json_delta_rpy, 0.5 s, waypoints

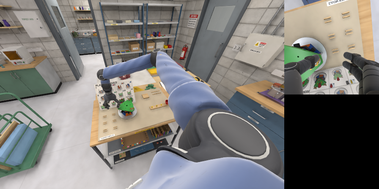R 798 -270 1011, 0 0 -100, 66 75 0, 72, tips 0 -49 176, 15 45 176, -15 46 177. Base. Camera 121 -64 1726, 57 -50 -65, -66 -75 0

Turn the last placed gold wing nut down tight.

{"arm": {"position": {"x": 34.8, "y": -14.5, "z": -0.4}, "rotation": {"roll": 0.0, "pitch": -0.1, "yaw": 0.0}, "grip": 0.45, "thumb": {"thumb_x": 0.0, "thumb_y": 2.9, "thumb_z": -0.9}, "index": {"index_x": 0.0, "index_y": 0.4, "index_z": 0.0}, "middle": {"middle_x": 0.0, "middle_y": -0.9, "middle_z": -0.5}}, "base": {"forward": 0.0, "left": -0.2, "turn_left": 0.0}}
